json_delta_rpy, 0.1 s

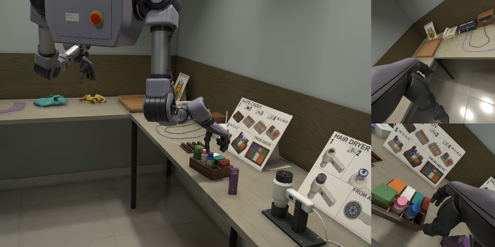R 328 -377 136, -1 -1 -100, 71 -71 0, 55, tips 15 12 124, 24 82 125, 5 82 125, -11 40 66, -27 38 59. L 593 425 327, 0 0 -100, -100 0 0, 96, tips 15 12 123, 26 -105 124, 5 -106 125, -16 -106 122, -40 -102 103. Base. Camera -1123 -677 668, 92 28 -28, 31 -95 5

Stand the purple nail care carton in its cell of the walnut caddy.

{"right": {"position": {"x": -21.3, "y": -20.2, "z": 0.1}, "rotation": {"roll": 0.0, "pitch": 0.0, "yaw": -5.5}, "grip": 0.58}}
